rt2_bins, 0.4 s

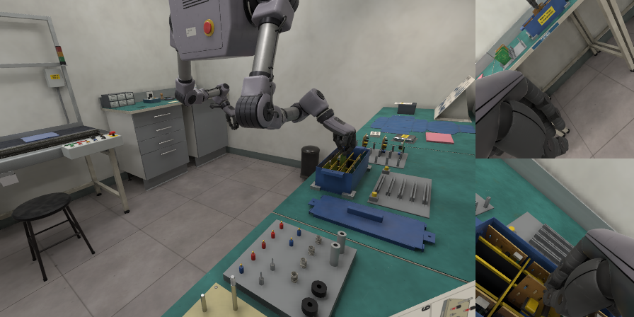R 210 -405 108, 0 -9 -100, 9 -99 9, 0, tips 15 41 124, 21 52 126, 5 51 125, -12 43 56, -28 40 51. L 408 324 72, 5 -9 -99, 10 99 -9, 8, tips 15 -35 124, 21 -58 125, 5 -58 125, -11 -40 66, -27 -38 59. Base. Camera -670 -659 427, 69 62 -36, 65 -76 -6

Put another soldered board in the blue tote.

0 128 128 125 128 128 128 255 128 128 128 128 128 128 128 128 128 128 128 128 128 128 128 128 128 128 128 128 128 234 128 128 128 128 128 128 128 128 128 128 128 128 128 128 128 128 128 128
